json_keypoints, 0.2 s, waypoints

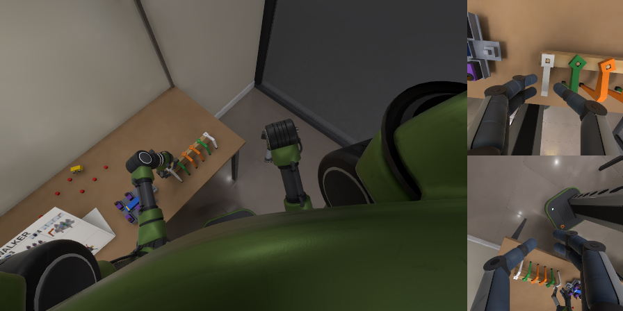R 316 -247 319, -13 2 -99, -88 45 12, 25, tips 0 -22 146, 12 21 147, -12 21 147. L 457 186 113, -3 4 -100, 49 -87 -5, 25, tips 0 22 145, 12 -20 147, -12 -20 147. Base. Camera 86 -18 1006, 36 -12 -93, -32 -95 0
{"right": {"points": [331.4, -249.5, 437.7, 336.1, -257.2, 315.9, 296.2, -236.8, 321.5], "thumb": [0.0, -21.6, 145.6], "index": [11.5, 20.6, 147.1], "middle": [-11.5, 20.7, 147.0]}, "left": {"points": [459.8, 180.4, 232.8, 467.7, 165.9, 111.9, 445.8, 205.1, 114.1], "thumb": [0.0, 21.6, 145.3], "index": [11.5, -20.3, 146.9], "middle": [-11.5, -20.5, 146.7]}, "base": [0.0, 0.0, 0.000]}

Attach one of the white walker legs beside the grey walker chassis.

{"right": {"points": [331.2, -249.4, 437.7, 336.0, -257.2, 315.9, 295.9, -236.7, 321.5], "thumb": [0.0, -22.0, 145.1], "index": [11.5, 20.5, 147.3], "middle": [-11.5, 20.7, 147.2]}, "left": {"points": [460.0, 181.1, 226.7, 468.0, 166.7, 105.7, 445.9, 205.9, 108.0], "thumb": [0.0, 21.8, 145.4], "index": [11.5, -20.5, 147.4], "middle": [-11.5, -20.8, 146.2]}, "base": [0.0, -0.1, 0.000]}
